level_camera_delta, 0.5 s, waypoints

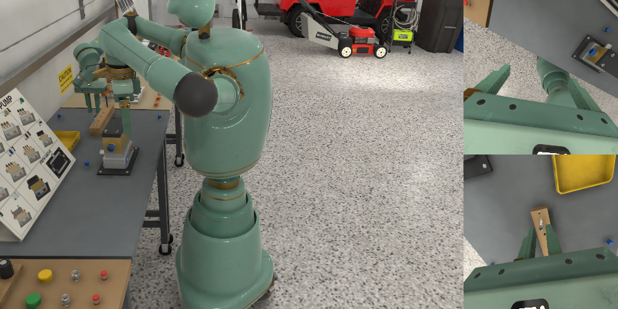R -512 613 1421, 0 100 -2, -100 0 -3, 20. L -268 445 968, 0 100 0, -30 0 95, 110. Base. Camera 1567, 2 49 87, 100 -4 0

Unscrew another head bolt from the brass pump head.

R515476486500533500500 L500500500 B500500500
